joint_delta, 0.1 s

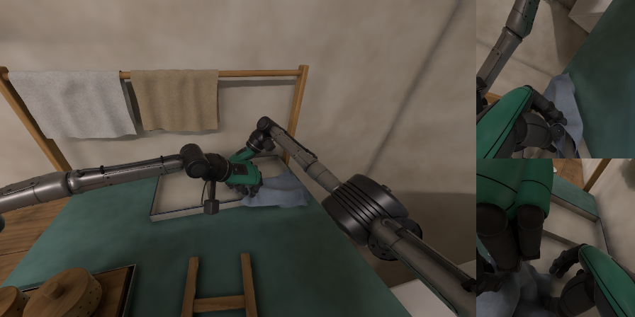R joints 78 9 -45 38 81 -91 -62, 602 -59 20, -17 -2 -98, 5 100 -3, 35, tips 15 22 124, 24 72 125, 7 72 125, -10 41 67, -21 39 60. L joints 93 31 -92 99 82 -34 -21, 518 -85 59, 35 -17 -92, -6 98 -21, 0, tips 14 -40 125, 25 -49 125, 6 -53 126, -10 -43 56, -22 -42 51. Torso joints 242. Base. Head -6 26. Camera 149 -9 424, 83 -9 -55, -10 -100 1

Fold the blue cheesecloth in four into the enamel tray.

R509487502466507486449500t500500500i500500500m500500500r500500500l500499499 L500500500500501500499501t503481493i497508496m499508496r500500500l501501501 B500500500
